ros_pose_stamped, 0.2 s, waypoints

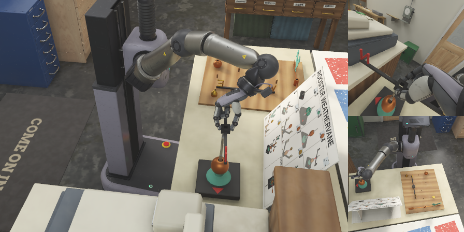R 427 -460 1041, 7 -43 -90, -99 -15 0, 12, tips 14 22 104, 14 55 105, 6 38 53, -9 36 47. Base. Camera 486 -1252 1799, -19 71 -67, 97 25 -1
pose: {position: {x: 0.4271, y: -0.4604, z: 1.0413}, orientation: {x: 0.738, y: -0.637, z: 0.170, w: 0.144}}
gripper: {position: 0.0120}
thumb: {thumb_x: 0.0136, thumb_y: 0.0217, thumb_z: 0.1038}
index: {index_x: 0.0138, index_y: 0.0550, index_z: 0.1047}
middle: {middle_x: 0.0055, middle_y: 0.0376, middle_z: 0.0527}
ring: {ring_x: -0.0091, ring_y: 0.0362, ring_z: 0.0470}
base: {forward: 0.0000, left: 0.0000, turn_left: 0.000}

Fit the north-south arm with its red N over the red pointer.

pose: {position: {x: 0.4246, y: -0.4686, z: 1.0413}, orientation: {x: 0.729, y: -0.646, z: 0.170, w: 0.148}}
gripper: {position: 0.0000}
thumb: {thumb_x: 0.0154, thumb_y: 0.0366, thumb_z: 0.0997}
index: {index_x: 0.0154, index_y: 0.0410, index_z: 0.1002}
middle: {middle_x: 0.0055, middle_y: 0.0377, middle_z: 0.0526}
ring: {ring_x: -0.0091, ring_y: 0.0362, ring_z: 0.0469}
base: {forward: 0.0008, left: 0.0005, turn_left: 0.001}
